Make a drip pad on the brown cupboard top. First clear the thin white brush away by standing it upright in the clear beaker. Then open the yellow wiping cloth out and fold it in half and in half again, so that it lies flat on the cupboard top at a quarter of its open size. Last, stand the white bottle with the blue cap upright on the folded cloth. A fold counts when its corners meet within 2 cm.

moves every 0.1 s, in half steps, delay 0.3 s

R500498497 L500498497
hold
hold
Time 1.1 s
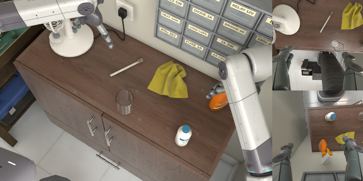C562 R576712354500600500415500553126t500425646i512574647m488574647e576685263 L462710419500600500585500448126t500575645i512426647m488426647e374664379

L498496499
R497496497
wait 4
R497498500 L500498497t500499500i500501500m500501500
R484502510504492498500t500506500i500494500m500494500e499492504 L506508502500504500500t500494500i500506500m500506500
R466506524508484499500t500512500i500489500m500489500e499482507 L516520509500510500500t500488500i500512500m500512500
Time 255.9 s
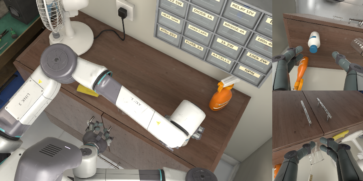C562 R468774356513568572416468545011t500486646i512514646m488513647e552749296 L543745345510597524410499544077t500548645i512453647m488453647e448681368

L496496499
hold
hold
hold
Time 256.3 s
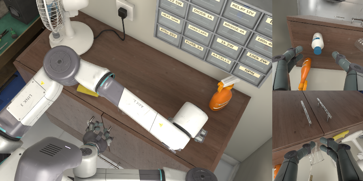C562 R468774356513568572416468545011t500486646i512514646m488513647e552749296 L544745344511597523411499545077t500548645i512453647m488453647e448682367

L497498500
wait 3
L497518503
L501540508
L502556510e507526504
L505556510e510524501
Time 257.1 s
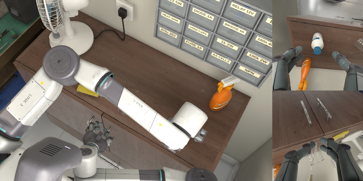C562 R468774356513568572416468545011t500486646i512514646m488513647e552749296 L544745344511597523411500545077t500548645i512453647m488453647e448682368

L504556511
L502556510
L502548510
L502540507
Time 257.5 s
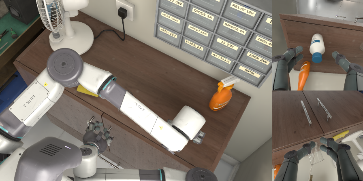C562 R468774356513568572416468545011t500486646i512514646m488513647e552749296 L545757347511597523411499545077t500548645i512453647m488453647e449686368

L502522504
hold
hold
Lt500498500i500503500m500503500
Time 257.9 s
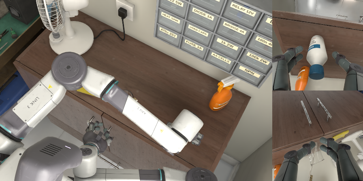C562 R468774356513568572416468545011t500486646i512514646m488513647e552750296 L546768349511597523411499545077t500548645i512453647m488453647e451692369

L497496500t500496500i500505500m500505500
Lt500496500m500505500
Lt500497500i500505500m500505500
Lt500496500i500505500m500505500
Lt500495500i500505500m500505500
